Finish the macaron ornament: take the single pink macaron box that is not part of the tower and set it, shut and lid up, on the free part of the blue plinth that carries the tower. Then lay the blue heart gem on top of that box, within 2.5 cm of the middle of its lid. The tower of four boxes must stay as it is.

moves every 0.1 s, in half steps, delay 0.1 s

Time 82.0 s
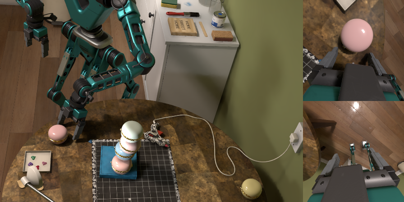C542 R412789636500600500422500562094e365726692 L455830558477594476430500571093e528774614

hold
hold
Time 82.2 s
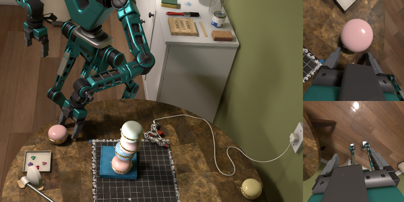C542 R412789636500600500422500562094e365726692 L455830557476594476430500571075e528774614

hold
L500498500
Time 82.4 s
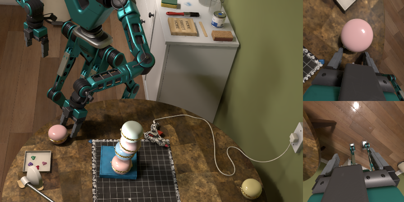C542 R412789636500600500422500562094e365726692 L455830558476594476430500571064e528774614

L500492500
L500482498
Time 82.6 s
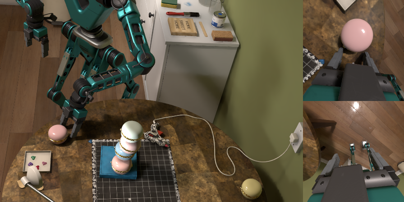C542 R412789636500600500422500562094e365726692 L455830558477594476430500571064e528774614

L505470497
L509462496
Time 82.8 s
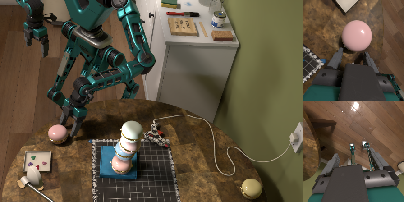C542 R412789636500600500422500562094e365726692 L456827557476594476429500571064e528773614

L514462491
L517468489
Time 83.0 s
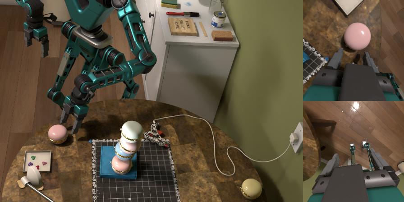C542 R412789636500600500422500562094e365726692 L457823557477594476430500571064e529772614

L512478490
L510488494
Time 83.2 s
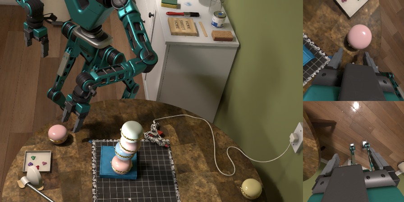C542 R412789636500600500422500562094e365726692 L458820555476594476430500571064e531770613

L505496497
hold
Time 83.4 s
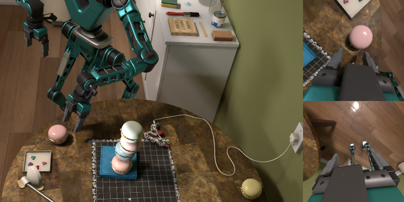C542 R412789636500600500422500562094e365726692 L459819555477594476430500571064e531769613

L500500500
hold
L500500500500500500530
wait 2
